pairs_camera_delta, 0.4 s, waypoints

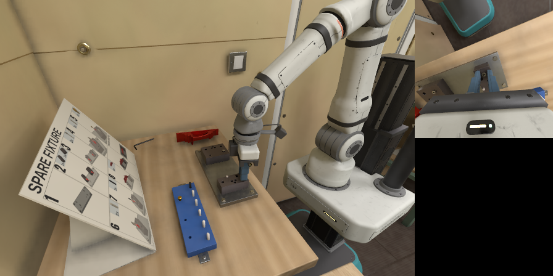R 107 107 602, 3 85 53, 3 53 -85, 16. Camera 473, -2 -85 -53

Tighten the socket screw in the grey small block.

position x=+0 y=+0 z=+0 rotation rx=-0.3 ry=-4.3 rz=-2.9 grip=-16
